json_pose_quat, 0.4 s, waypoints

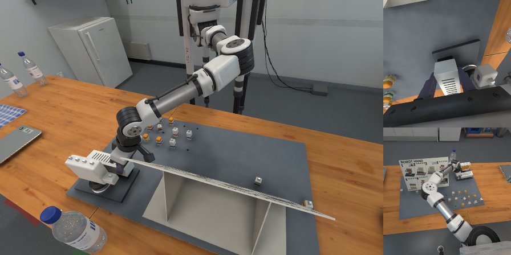R 847 -81 81, 15 -38 -91, 98 15 10, 48. Base. Camera 1057 318 591, -63 -34 -70, -41 91 -8
{"arm": {"position": [0.847, -0.081, 0.081], "rotation": [0.184, 0.647, 0.734, -0.095], "gripper": 0.048}, "base": [0.000, 0.000, 0.000]}

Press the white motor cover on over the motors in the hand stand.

{"arm": {"position": [0.851, -0.085, 0.070], "rotation": [0.177, 0.646, 0.735, -0.106], "gripper": 0.038}}
